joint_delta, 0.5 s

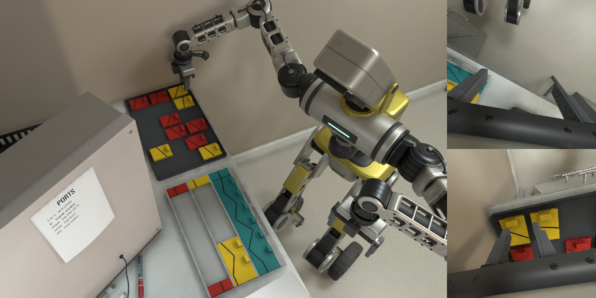R joints 65 120 -83 95 99 -73 -6, 168 -641 66, -1 -5 -100, 33 94 -5, 38. L joints 102 60 -76 130 -70 104 -107, 309 209 197, 0 0 -100, 0 100 0, 110. Torso joints 297. Base. Camera 872 309 1176, -42 -44 -80, -72 69 1

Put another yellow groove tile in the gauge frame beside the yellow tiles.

R500493485469502510474500 B500500500
